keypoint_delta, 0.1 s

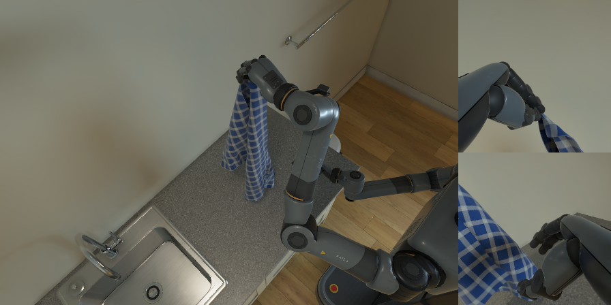R 161 1208 603, -94 31 -14, -19 -13 97, 56, tips 17 11 123, 27 83 125, 6 83 125, -16 83 121. L -12 616 595, -50 65 57, 43 76 -49, 0, tips 13 -43 123, 23 -47 124, 6 -49 125, -13 -47 121. Camera 2276, -9 86 50, 99 11 0

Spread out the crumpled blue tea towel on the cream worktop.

R505507485484471520500481514t500500500i500500500m500500500r500500500 L509491512492495500492494499t508467483i498518491m500512493r500500500
